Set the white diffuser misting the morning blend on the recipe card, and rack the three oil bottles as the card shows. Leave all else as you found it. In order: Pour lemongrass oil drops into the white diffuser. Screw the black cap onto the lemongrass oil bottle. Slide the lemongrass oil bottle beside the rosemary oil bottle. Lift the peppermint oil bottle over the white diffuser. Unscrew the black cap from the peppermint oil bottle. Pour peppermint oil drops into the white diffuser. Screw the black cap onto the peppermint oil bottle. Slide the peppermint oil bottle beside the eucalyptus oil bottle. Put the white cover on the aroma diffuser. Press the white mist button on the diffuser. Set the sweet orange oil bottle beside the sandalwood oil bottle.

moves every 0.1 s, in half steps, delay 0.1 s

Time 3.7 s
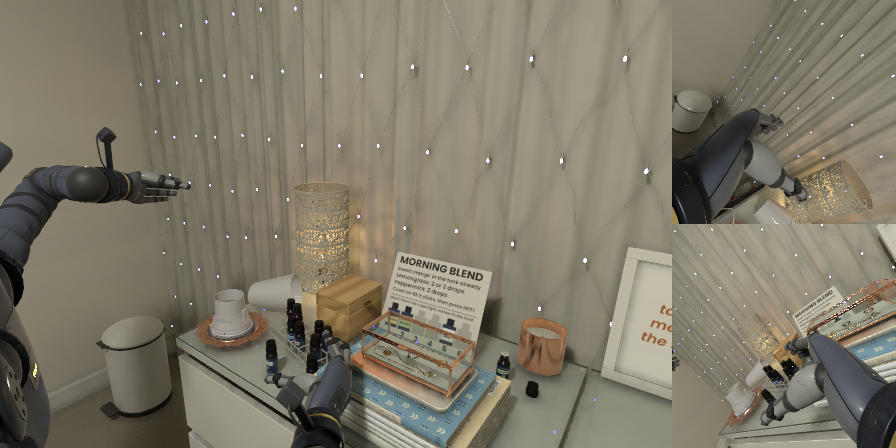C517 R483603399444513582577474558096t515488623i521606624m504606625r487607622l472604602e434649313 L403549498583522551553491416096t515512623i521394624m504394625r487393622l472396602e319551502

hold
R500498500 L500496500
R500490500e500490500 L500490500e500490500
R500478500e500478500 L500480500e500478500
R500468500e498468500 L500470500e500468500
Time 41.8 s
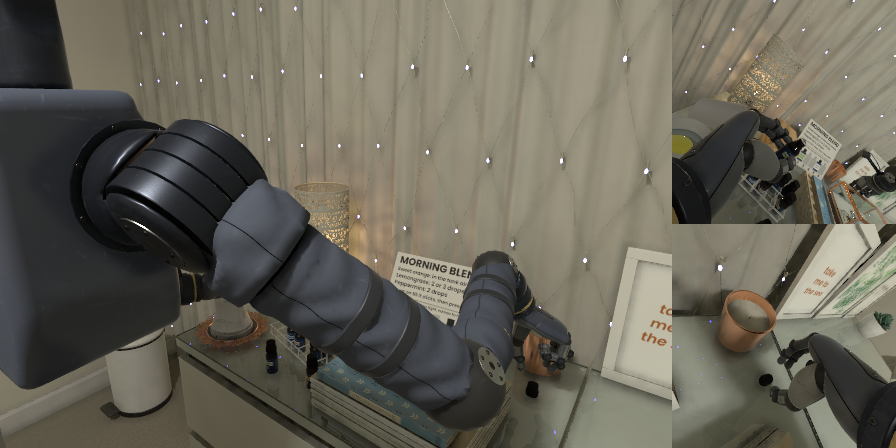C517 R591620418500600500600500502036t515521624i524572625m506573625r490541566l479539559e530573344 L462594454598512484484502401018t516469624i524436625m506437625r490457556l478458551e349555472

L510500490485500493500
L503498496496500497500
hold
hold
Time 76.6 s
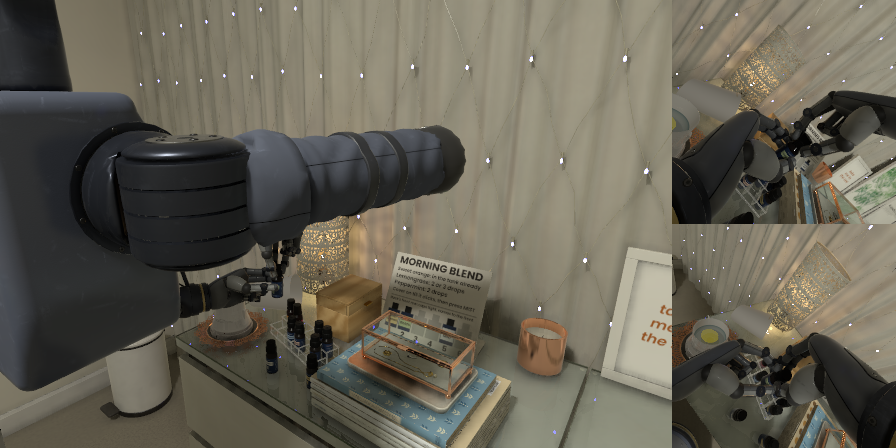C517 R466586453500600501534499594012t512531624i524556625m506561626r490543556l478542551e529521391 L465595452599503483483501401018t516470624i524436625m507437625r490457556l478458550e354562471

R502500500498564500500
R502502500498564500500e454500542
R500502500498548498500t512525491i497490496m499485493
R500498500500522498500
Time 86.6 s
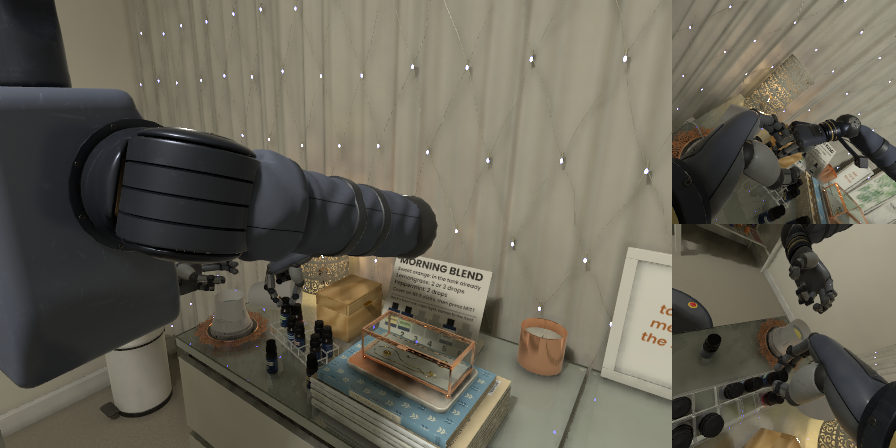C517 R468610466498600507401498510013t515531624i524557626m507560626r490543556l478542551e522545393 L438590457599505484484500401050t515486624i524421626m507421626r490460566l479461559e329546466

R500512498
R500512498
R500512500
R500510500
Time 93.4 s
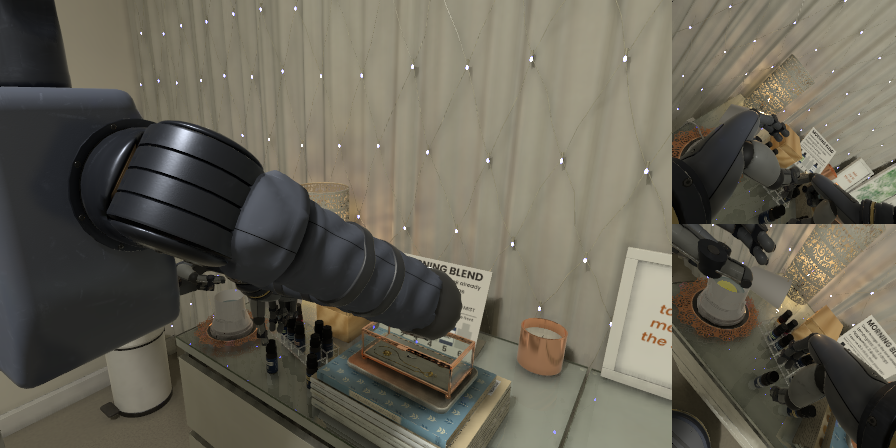C517 R464615437500600500533500594035t515522625i524572626m506572626r490540566l478539560e526565373 L438590457599505484484500401050t515486624i524421626m507421626r490460566l479461559e329546466

R498534500e494508497
R500524500t500506500i500494500m500495500
R500516500i500493500m500494500
R500510500t500506500i500493500m500494500
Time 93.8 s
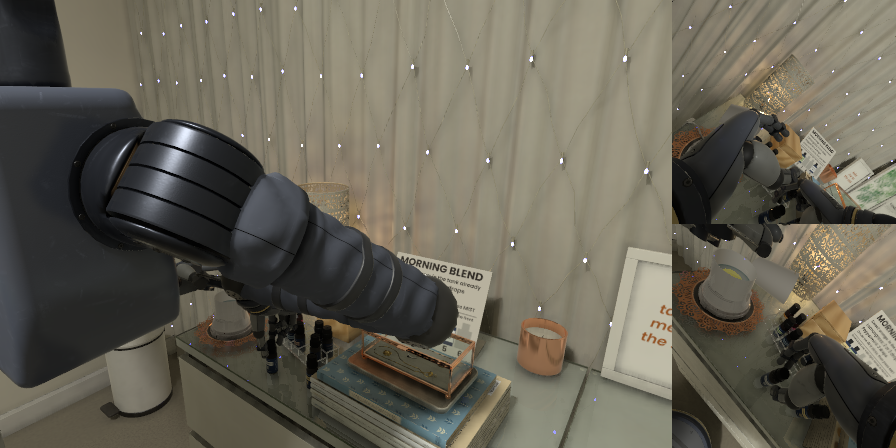C517 R463621437500600500533500594030t515524625i524569626m506570626r490540566l478539560e525567372 L438590457599505484484500401050t515486624i524421626m507421626r490460566l479461559e329546466

R500504500t500505500i500493500m500494500
Rt500505500i500493500m500494500
Rt500505500i500493500m500494500
Rt500500499i499498499m500497499
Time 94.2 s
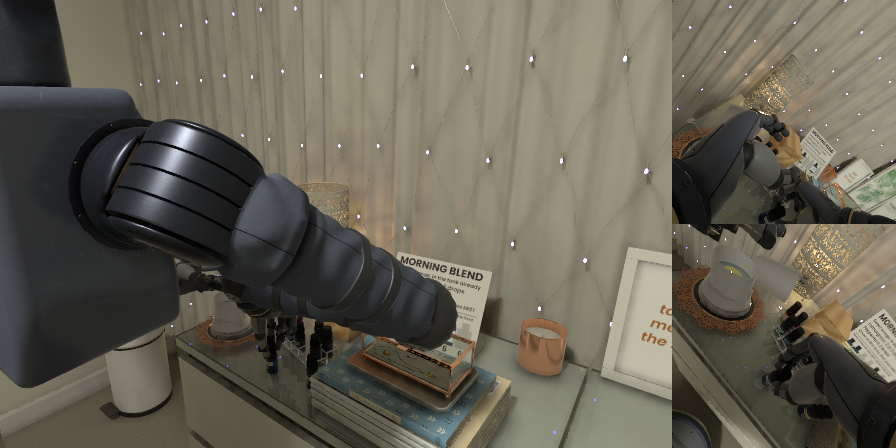C517 R463622437500600500533500594018t515529625i524562626m506563626r490540566l478539560e525568372 L438590457599505484484500401050t515486624i524421626m507421626r490460566l479461559e329546466

Rt501511497i498494498m500495498r500500499l501500499
Rt502522493i498490496m500492496r500500497l501500497
Rt503529489i498486495m499489494
Rm499488494r500500497l501500497
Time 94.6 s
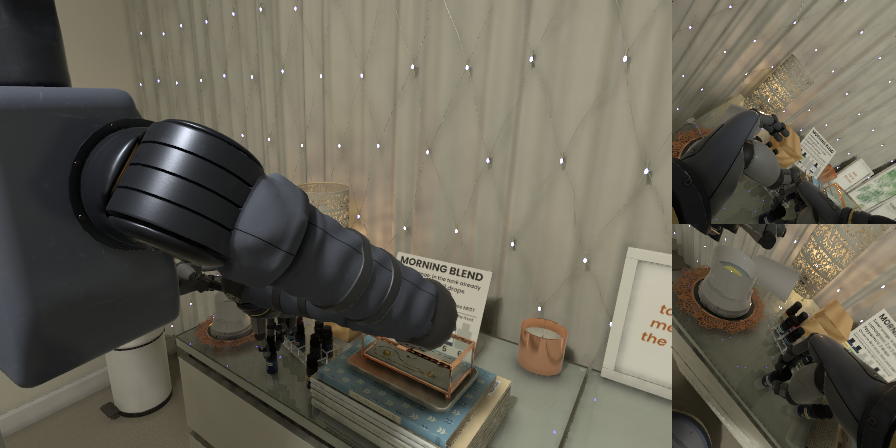C517 R463622437500600500533500594014t515531624i524560626m506561626r490540564l479539558e525568372 L438590457599505484484500401050t515486624i524421626m507421626r490460566l479461559e329546466

Rt502524491m499488495r500500497l501501497
Rt501518494i497488496m500491496
R500498500r500500497l500500498 L502500500
R500490500r500501497l500500498 L508502499
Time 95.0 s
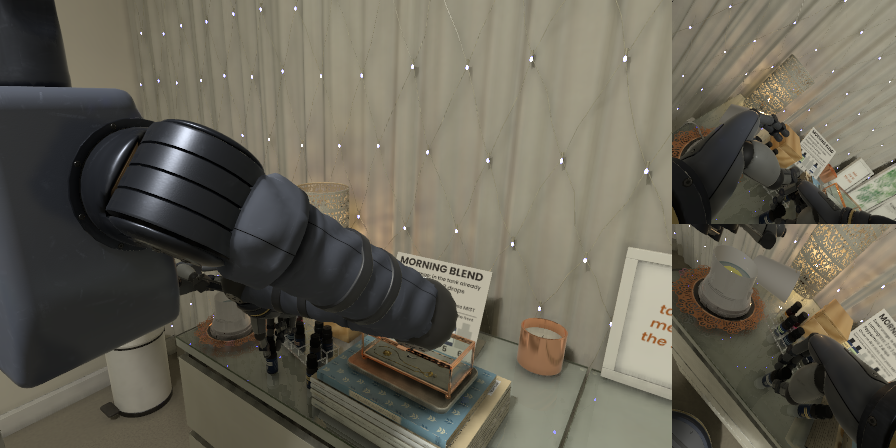C517 R463622437500600500533500594013t516532624i524560626m506561625r490540561l479540555e525568372 L438590457599505484484500401050t515486624i524421626m507421626r490460566l479461559e329546466

R500482500l500500498 L517504497
R502470502500504500500 L527506495
R501458504500510500500r500501498l500501499 L534508494
R501450508500520500500 L536510494
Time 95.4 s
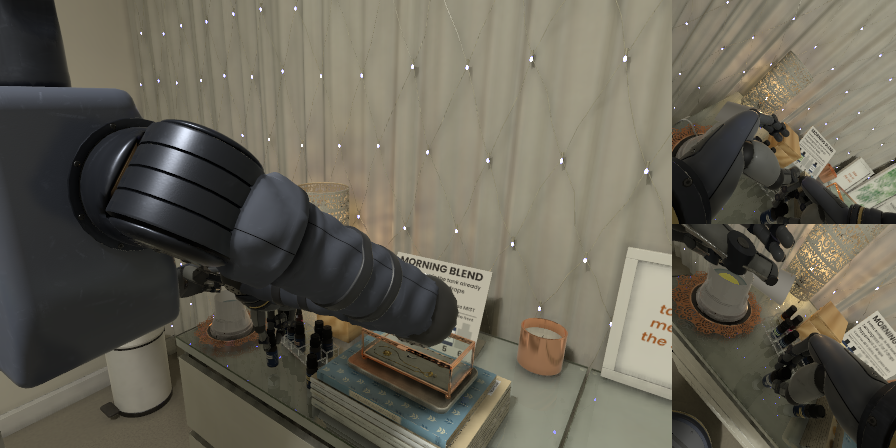C517 R464617438500600500535500594013t515532624i524560626m506561625r490541558l479540553e525567372 L443591456599505484484500401050t515486624i524421626m507421626r490460566l479461559e332548467

R502448513500532500500e479496537 L536510494
R501450518500544500500t501520493m500490496r500501499l500501499e467500545 L529506495
R502456521500552498500t501523492i498486495m500489496e455508549 L521504498
R502462521498552498500t501525490i497485494m500488494e453508546
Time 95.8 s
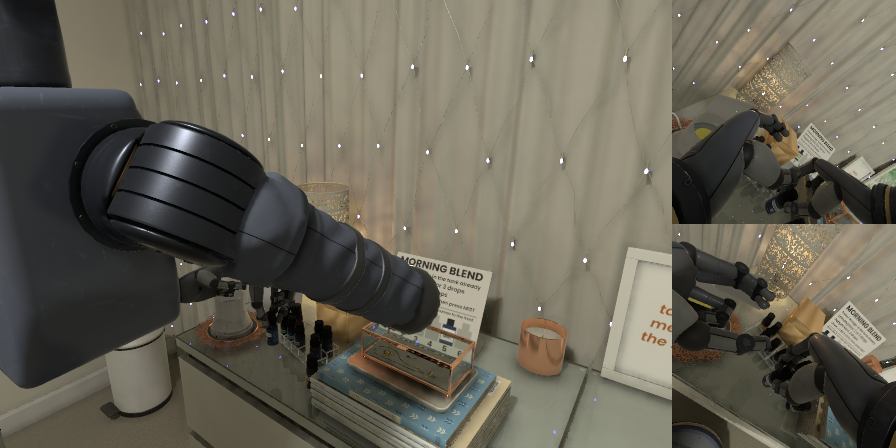C517 R464606441499600501559500581013t515532624i524560626m506561625r490542557l478541551e521566379 L450593455599505484484500401050t515486624i524421626m507421626r490460566l479461559e339553469

R502466521498548500500t502527489m499487494r499501499e466484551 L502500498
R502466521500548500500i497485494e490414577
R504462521500554500500t502524491i498486495m499488495e495364593
R508458524500558500500t502526490i497485494m500487494e483362582
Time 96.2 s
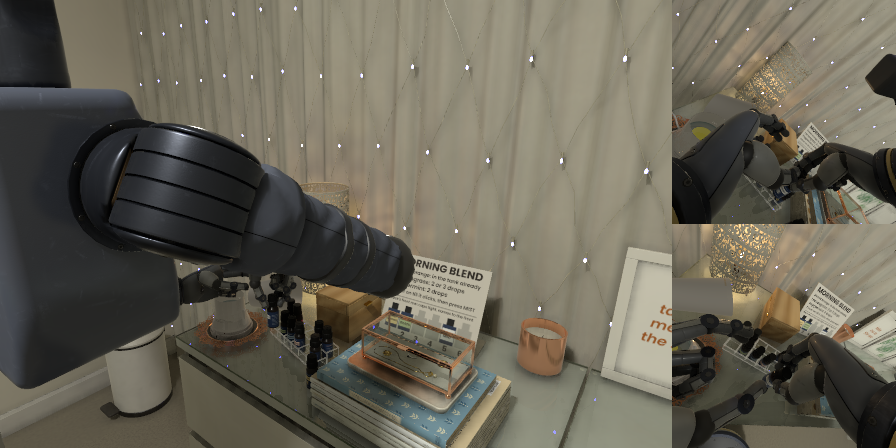C517 R464599445500600501585500553013t515532624i524559626m505561625r490543556l478542551e514559392 L451593455599505484484500401050t515486624i524421626m507421626r490460566l479461559e340554469

R506456523498560500500e470382564
R504458521498556500500e467404547
R503464519500550500500e468432533
R503472515500540500500e471452523
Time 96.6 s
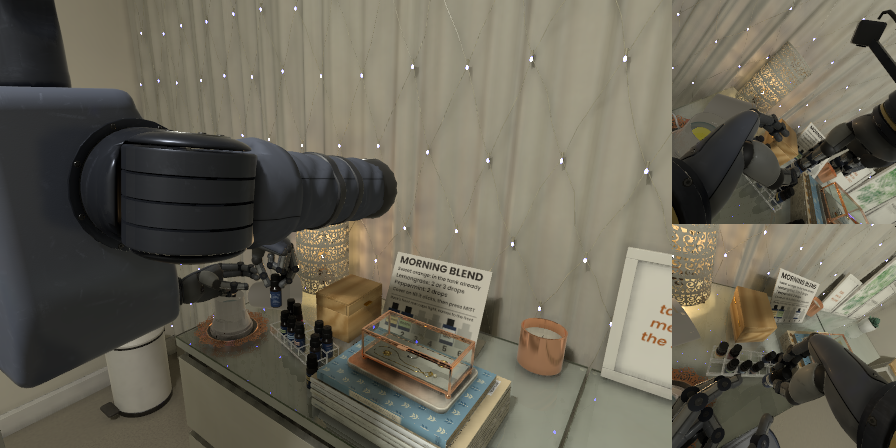C517 R466590450500600501599500512013t515532624i524559626m506561625r490543556l478542551e509533407 L450593455599505484484500401050t515486624i524421626m507421626r490460566l479461559e340554469

R502480511500526500500e486468512
R501488506500514500500t502524491i498486495m500488495e488482508
Rt502519494i498489496m500491496
R500498500i498489496
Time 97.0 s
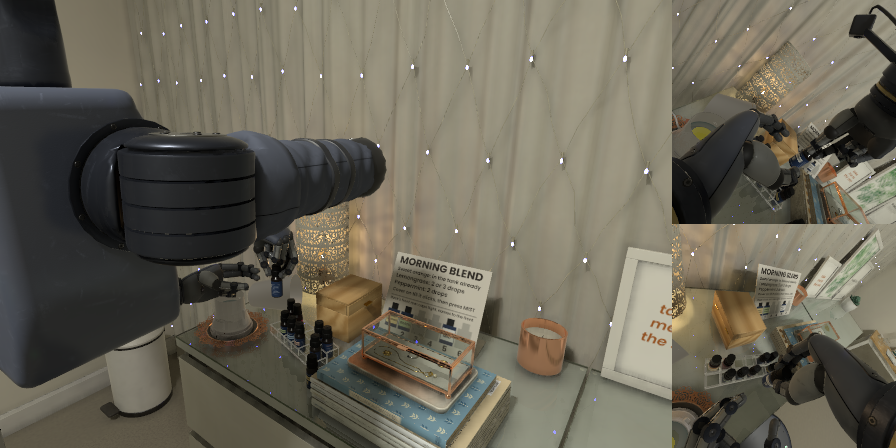C517 R466586452501600501600500494013t515532624i524559626m507561625r490543556l478542551e505526410 L451593455599505484484500401050t515486624i524421626m507421626r490460566l479461559e340554469

hold
hold
L511500498t500499500i500501500m500501500
R500500500 L523502496t500497500i500503500m500503500
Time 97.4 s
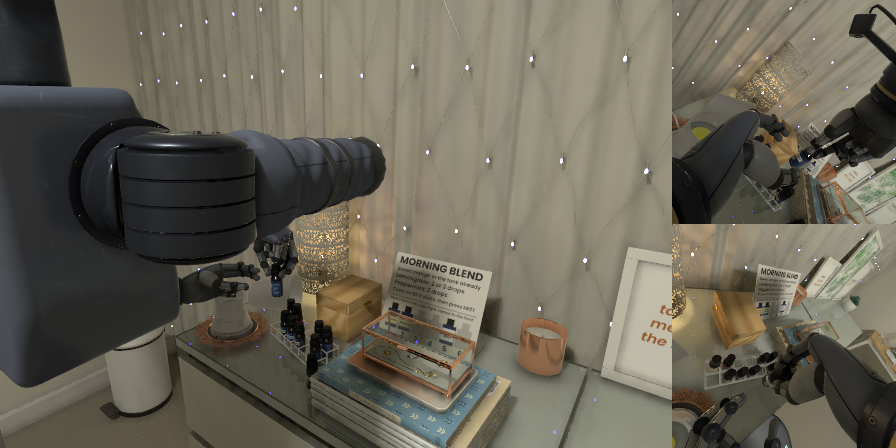C517 R466586452500600500600500494013t515531624i524559626m507561625r490543556l478542551e505526410 L451593455599505484484500401050t515486624i524421626m507421626r490460566l479461559e340554469

L538502495502500502500t500491499i500505499m499505498r500500499l500500499
L546502492t500497500i500503500m500504500r499500500l500501500
L546502492502500502500t500495500i500503500m500503500l500501500e545518510
L538504493t501486498i499508499m500508499r500499498l500500498
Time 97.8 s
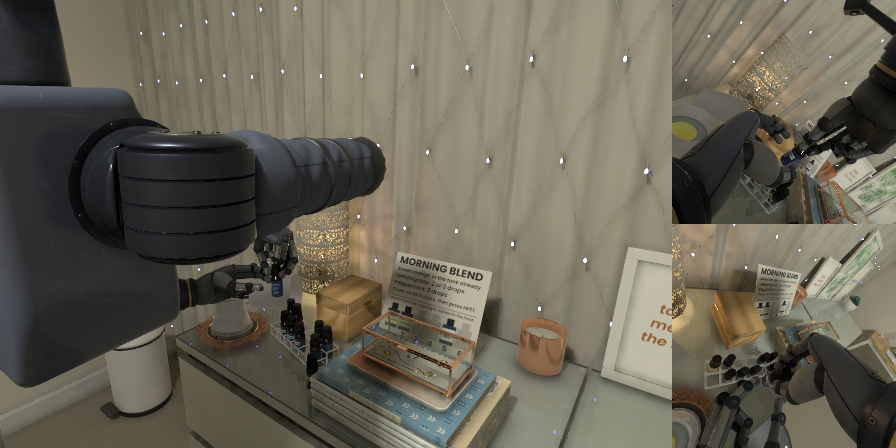C517 R466586452500600500600500495013t515531624i524559626m507561625r490543556l478542551e505526410 L459594453598506484484500401040t515480624i524425625m506425625r490460566l479461559e346558470

L525502494t500497500i500505500m500505500r500500501l500499500
L515500497t499498500i500504500m500505500r500500501l500500501
L506500499t499500501i501503501m500503501
L502500500t499498500i500504500m500504500
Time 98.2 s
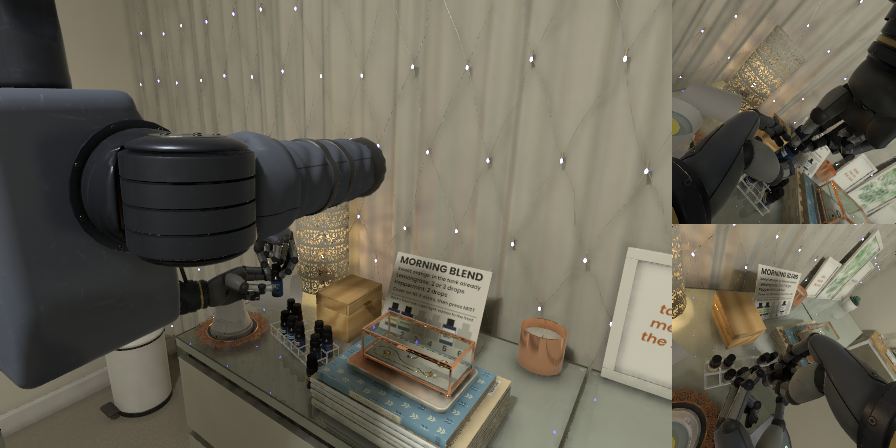C517 R466586452500600500600500495013t515531624i524559626m507561625r490543556l478542551e505526410 L464594452598507484484501401028t515475624i523431625m506432625r490460566l478461560e353560471

Lt500497500i500505500m500505500
Lt500497500i500506500m500505500
Lt500500501m500505500
Lt501492498i499504498m500504498r500500499l501500499
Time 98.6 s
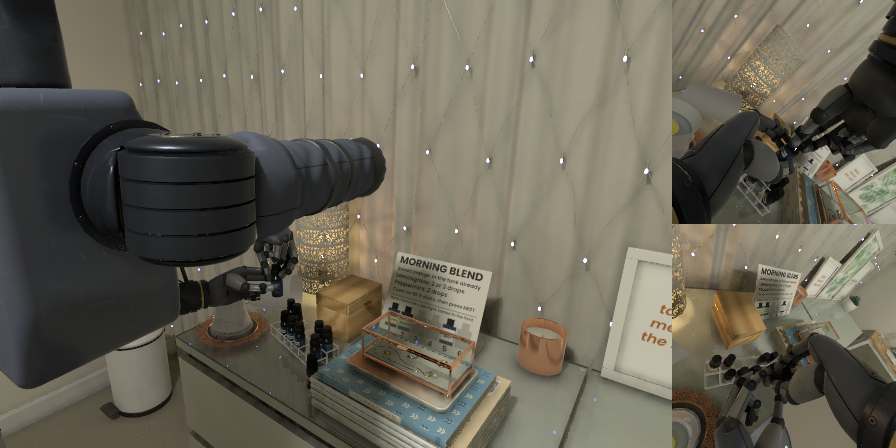C517 R466586452500600500600500495013t515531624i524559626m507561625r490543556l478542551e505526410 L464594452598507484484501401022t515473624i524435626m506436626r490460566l478461560e353560471

Lt502477492i498510496m499509495r500500497l501500498
Lt504464484i498516493m499515492l501500497
R500500500500502500500 Lt504465484i498517494m499516492r500500497
Li498519494m499518492r500500497l501499497
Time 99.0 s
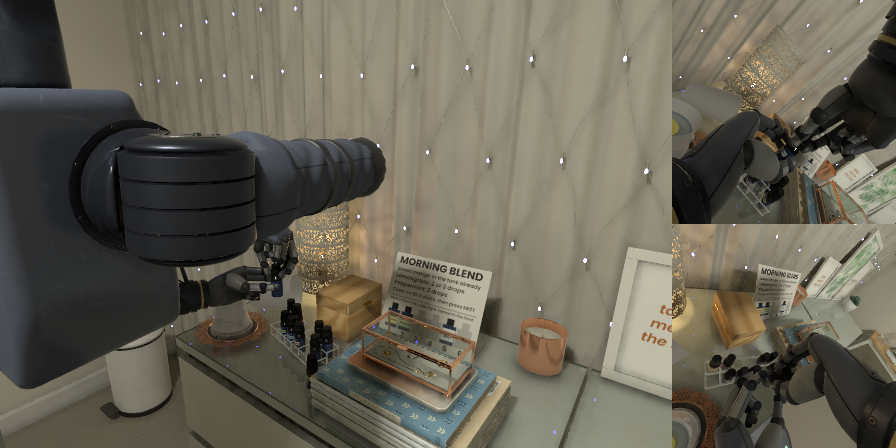C517 R466586452500600500600500494013t515531624i524559626m507561625r490543556l478542551e505526410 L464594452598507484484501401018t515470624i524436625m506437625r490460564l479461557e353560471

Lt504466485i497519493r500500497
Lr500500497l501499498
Rt503523491i498488495m499489495 Lr500500497l500500498
R500500500t504527489i497486495m499487494
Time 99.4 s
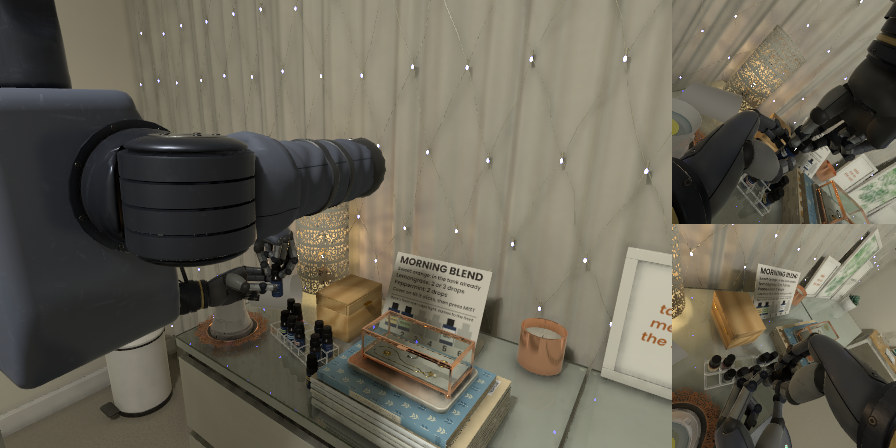C517 R466586452500600500600500494013t515531624i524559626m507561625r490543556l478542551e505526410 L464594452598507484484501401018t515470624i524437625m506437625r490460560l479460555e353560471

R500500502500496500500t504528489 Lr500499497l500500498
R500500502500482500500i497485495
R500500500500466500500
R500498500502458500500e518470491 Lr500499499l500499499
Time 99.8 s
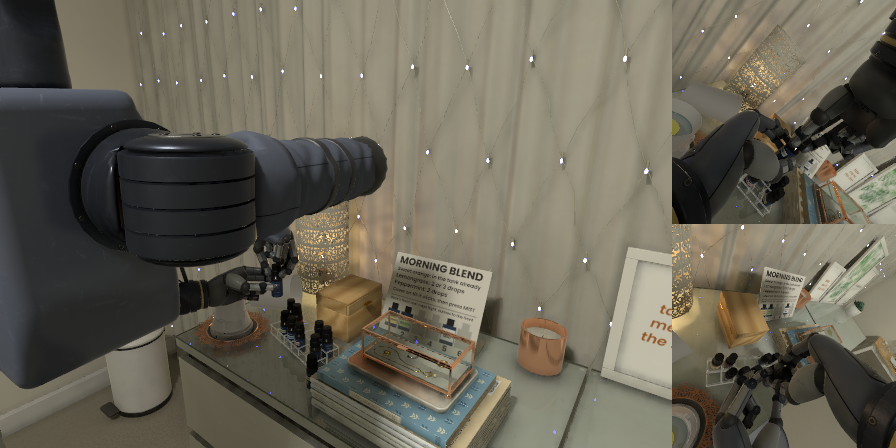C517 R466586453500600500600500503013t516532624i524559626m506561625r490543556l478542551e506525410 L464594453598507484484501401018t515470624i524436625m505437625r490459558l479460552e353560471

R502498500502456500500e518450491 Le502496500
R500500500500456500500t501529488i496483493
R500500500500456500500t500533485i495481492m499487494 Lr500499499l500499499
R500500500500456500500t499536483i495479491m499486493e523482484
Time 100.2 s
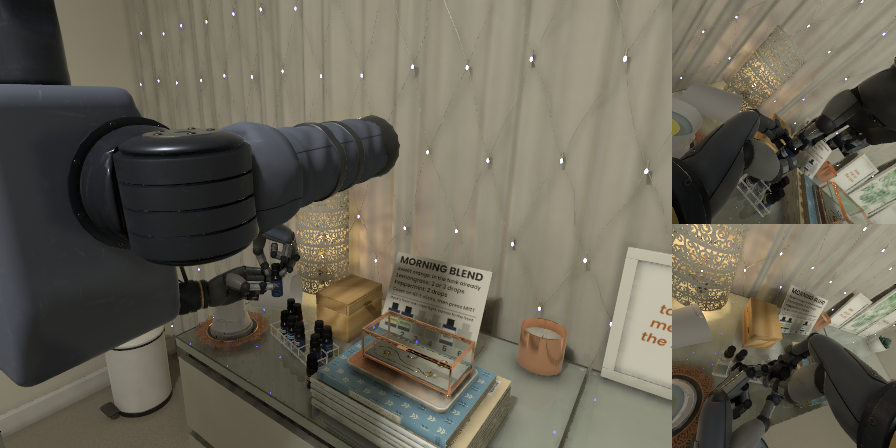C517 R466586453500600501593499536012t520532624i525560626m506558624r490543556l478542551e510518408 L464594453599507484484501401018t516470624i523436625m505438625r490459557l478459552e353560471

R500500500502460500500t498537481i496478490
R500500500502474500500 Lt502465484m500515493r499499499
Rt496536482
Rt495533483i490486493m502485492
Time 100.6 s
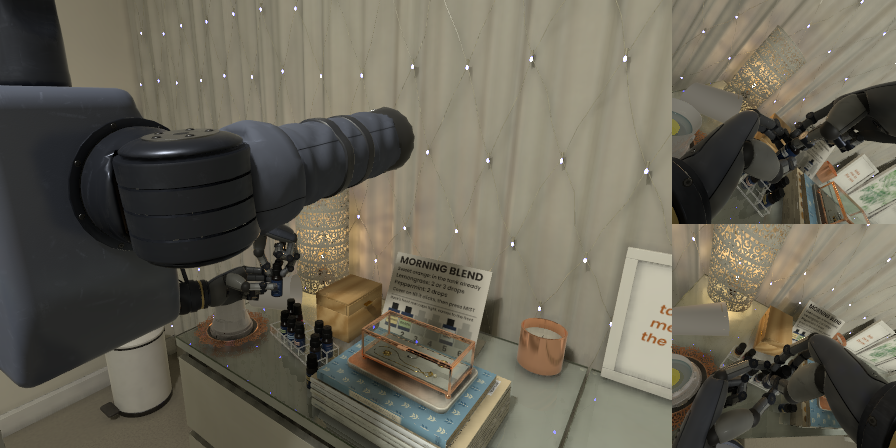C517 R466586452500600501582499557004t522537623i530554624m503559625r490543556l478542551e514515404 L464594453599507484484501401018t516470624i523437625m506438624r490458556l478458551e353560471

Rt494531484m502482491
Rt494528486m502484492 Lt501467485i498518493
Rt499523489i495485494m504484492r500501499l500501499 Lt500470487i498516494m500513494
Rt500516494i497488496m507488494 Lt500472489i498515495m500512495
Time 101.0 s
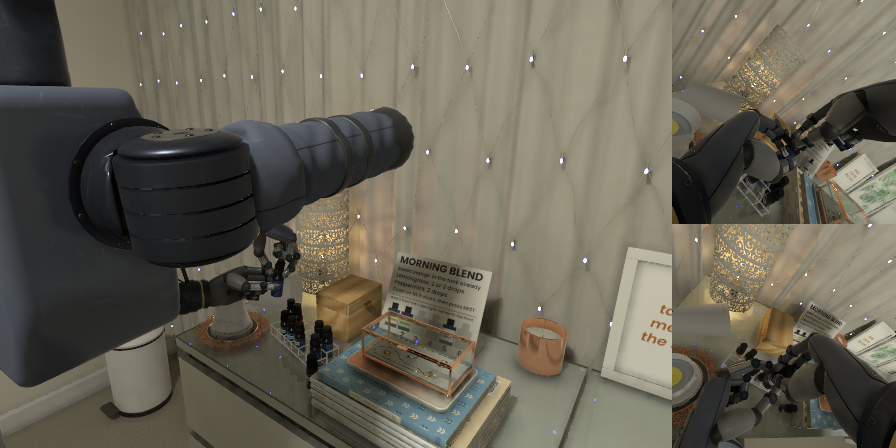C517 R465586453500600502582499557005t517539622i524557625m499562626r490543556l478542551e514515404 L465594453598507484484501401018t516471624i524437625m506438624r490457556l478458551e353560471

Lt500473490i498514496m500511496
Rm504486493 Lt499474490i498513495m499510496
R502500500t499519492i497491496l501499501 Lt500475491i498513496
hold
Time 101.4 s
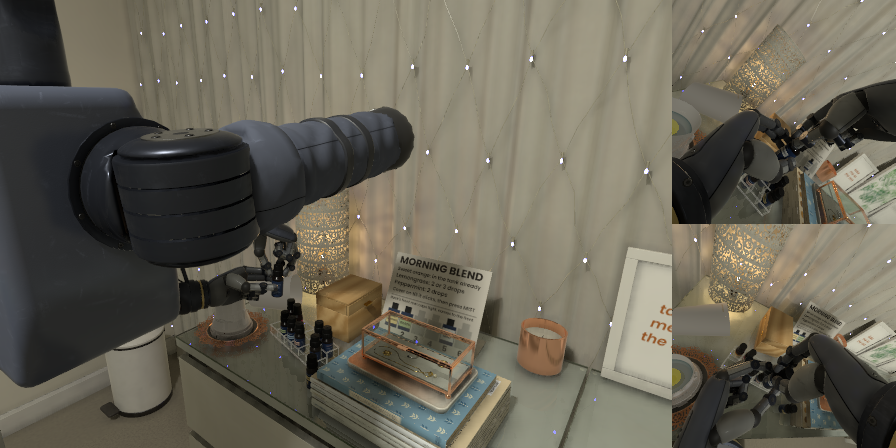C517 R466586453500600502582499557008t518536624i524555625m505563626r490543555l478543550e514515404 L465594452598507484484501401018t515470624i524437625m507437625r490457556l478458551e353560471

Rt500516494i499495498m501489496 Lt501476492i498512496
Rt500505499i499498500m500496499l500501500
Rt500499500i500501500m500501500
Rt500498500i499502500m500502500
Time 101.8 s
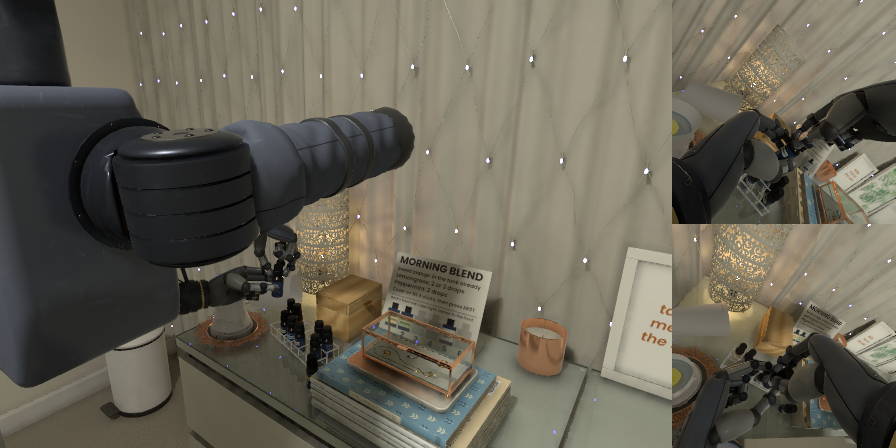C517 R466586453500600502582499557010t518535624i525556625m505564627r490544555l478542551e515515404 L465594452598507484484501401019t514471624i524437625m506437625r490457556l478458551e353560471

Rt500497500i500503500m500503500
Rt500497499i500505500m500504499
Rt499488500i500515500m500510499r500498504l500500502
Rt497485500i500515500m501509499l500498503
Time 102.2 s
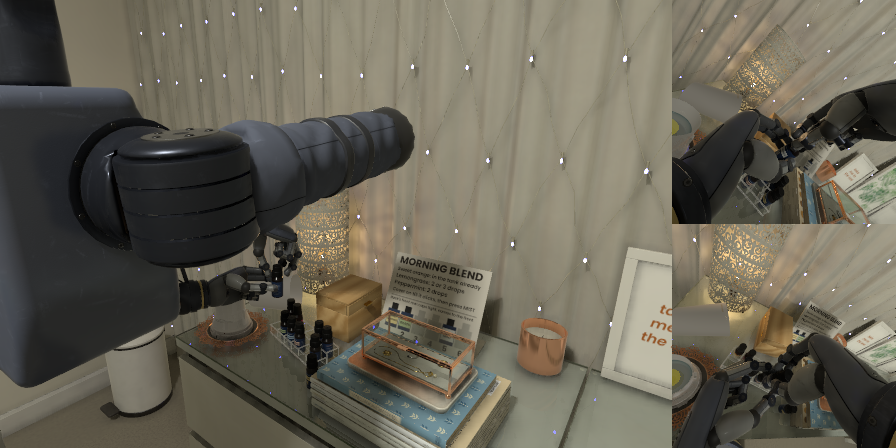C517 R466586453500600502582499557018t518531624i524560625m505568626r490544555l478543551e515515404 L465594452598507484484501401018t514471624i524437625m506437625r490457556l478458551e353560471

Rm501505499r500498507l501497506 Lt503477491i498511496m500510496
Rt498496500r500499503l501498503
Rr500500502l501499505
Rr500500502l501499503
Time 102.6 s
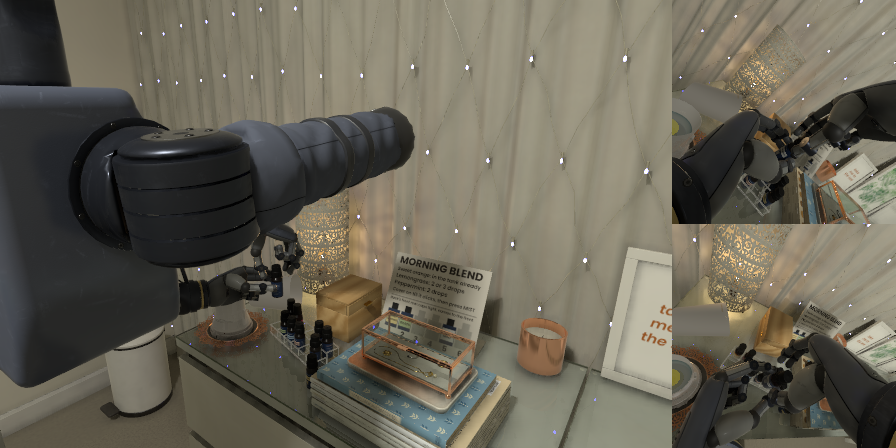C517 R466586453500600502582499557041t515518624i524574625m506575625r490541562l478540556e515515404 L464594452598507484484501401018t513471624i523437625m507437625r490457556l478458551e353560471

R500500498500506500500
R500498498500536502500r500500502l500500502e479508514
R502498498497568504500r500500502l500500501
R502500500497584504500
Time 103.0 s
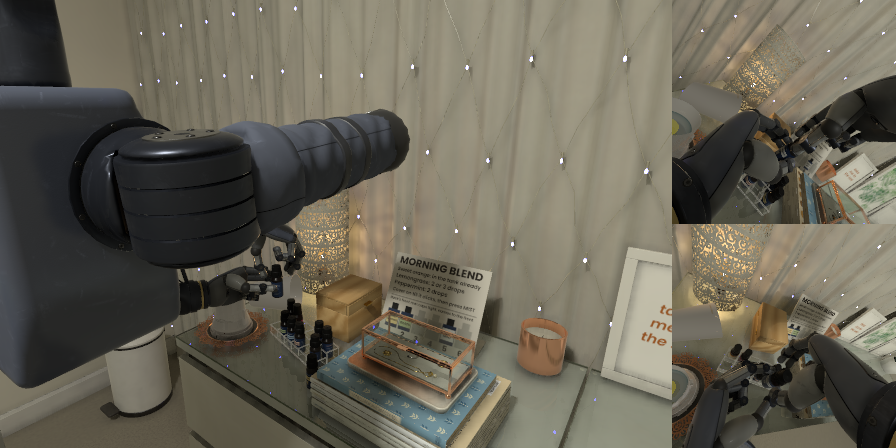C517 R466586452499600502592500540040t515519624i524574625m506575625r490541564l478539559e513516405 L465594452598507484484501401018t513471624i523437625m507437625r490457556l478458551e353560471

R502502500497580504500e470558517 Lt504477492m499511496
R502502498498548502500r500499501
R503502496500516500500
hold
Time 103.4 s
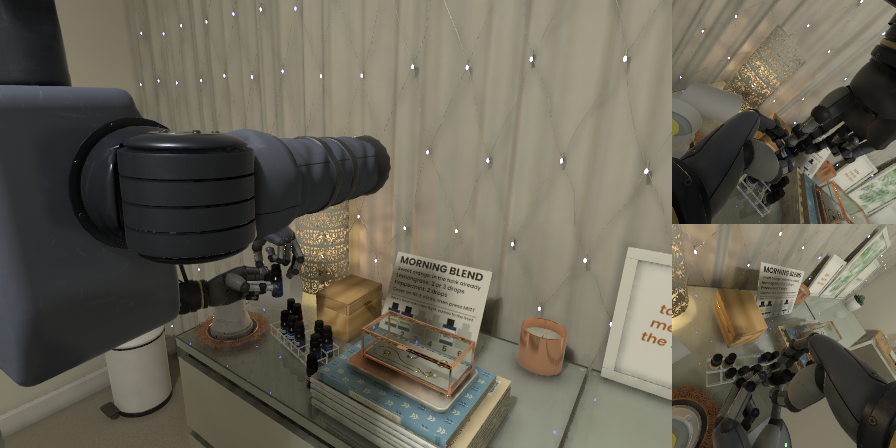C517 R466586452498600500600503496040t515519624i524574625m506575625r490541565l478539559e507525409 L464594453598507484484501401019t514471624i523437625m507437625r490457556l478458551e353560471

hold
R496500499t500503500i500498500m501497500 Lt505475491i498512496m499512495
R496500499t500505500i499498500m500498500 Lt505473490i498513496
Rt500503500i500497500m500498500 Lm499513495
